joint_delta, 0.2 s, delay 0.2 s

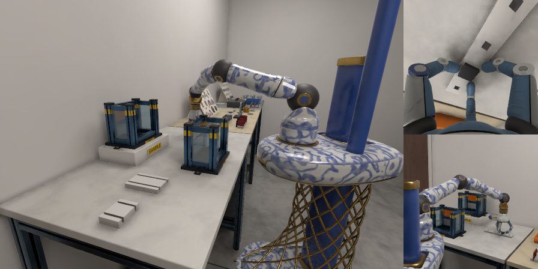R joints 31 69 -51 67 52 66 -52, 392 -489 13, 0 0 -100, 87 -50 0, 44, tips 0 -30 132, 26 15 133, -26 15 133. Torso joints 593. Base. Camera 603 699 355, -20 -94 -28, -98 20 1

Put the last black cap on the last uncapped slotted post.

R498502495501506500498492t500507500i494497500m505497500 B500500500
